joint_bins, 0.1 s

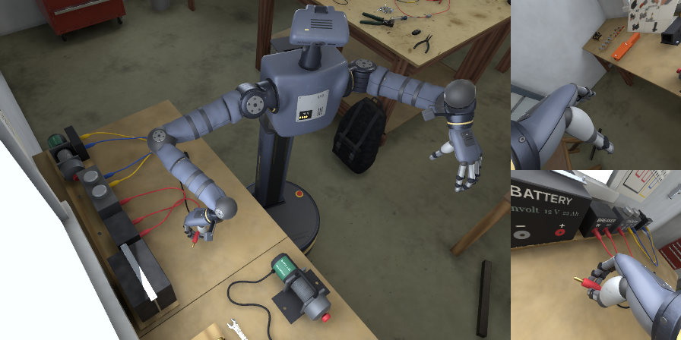R joints 24 81 -42 113 -122 110 -21, 338 -517 75, 6 -5 -100, -63 -78 0, 11, tips 15 33 124, 24 59 126, 6 60 125, -10 42 56, -22 41 51. L joints 99 32 -55 88 65 -107 45, 586 170 461, 0 0 -100, -100 0 0, 96, tips 15 12 123, 21 -106 124, 4 -106 125, -13 -107 122, -28 -104 102. Torso joints 757. Base. Camera 962 -593 1248, -56 26 -79, 36 93 5

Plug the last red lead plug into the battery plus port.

130 125 130 119 132 132 134 0 128 128 128 128 128 128 128 128 128 128 128 128 128 128 128 128 128 128 128 128 128 128 255 128 128 128 128 128 128 128 128 128 128 128 128 128 128 128 128 128 128 128
